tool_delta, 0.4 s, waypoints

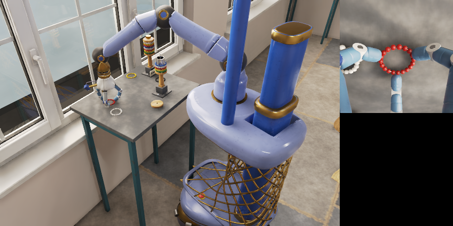R -314 800 1165, 0 100 0, 0 0 100, 49, tips 0 -32 133, 29 16 135, -28 16 135. Base. Camera 1609, -1 60 80, 100 2 0

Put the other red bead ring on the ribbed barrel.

R500500493500500500485t500506498i491495497m508495497 B500500500
